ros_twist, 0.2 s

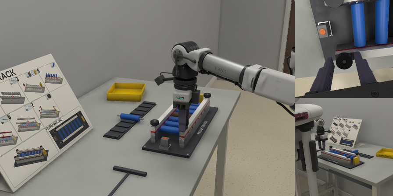R 658 78 905, 0 0 -100, -33 -94 0, 37. Base. Camera 812 1077 1354, -4 -94 -34, -100 4 -1

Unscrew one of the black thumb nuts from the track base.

twist: {linear: {x: -0.001, y: 0.001, z: 0.002}, angular: {x: 0.00, y: -0.02, z: -2.23}}
gripper: {position: 0.037}
cmd_vel: {linear: {x: 0.000, y: 0.000}, angular: {z: 0.00}}
